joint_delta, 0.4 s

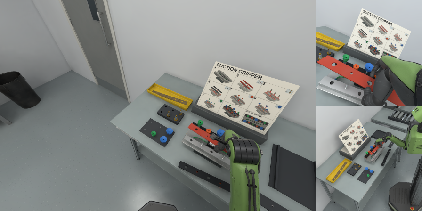R joints -1 13 134 -97 39, 437 -216 1036, 10 16 -98, 86 -51 0, 18, tips 17 23 107, 18 67 107, 7 45 62, -10 43 56. Torso joints 844. Base. Camera 126 12 1598, 66 11 -74, 17 -99 0

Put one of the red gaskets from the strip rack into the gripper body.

R505498495499497485t500503498i501494499m500500500r500500500 B479501445
